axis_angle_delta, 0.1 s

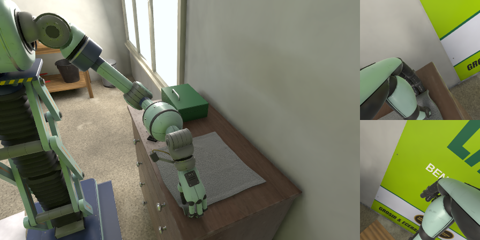R 444 85 507, 0 0 -100, 100 0 0, 96, tips 15 -12 123, 21 106 124, 4 106 125, -13 107 122. L 534 498 16, -1 0 -100, -100 -7 1, 30, tips 15 -19 124, 21 -64 125, 4 -65 125, -12 -63 122. Camera 861 319 609, -75 33 -57, 39 92 2

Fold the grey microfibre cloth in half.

right position: 0.1 0.1 -0.1
left position: 0.0 0.0 -0.5; rotation: 0.27 0.81 -0.52 0.1; gripper: 2.6; thumb: 0.0 -0.2 0.0; index: 0.0 0.5 0.0; middle: 0.0 0.4 0.0; ring: 0.0 0.5 0.0
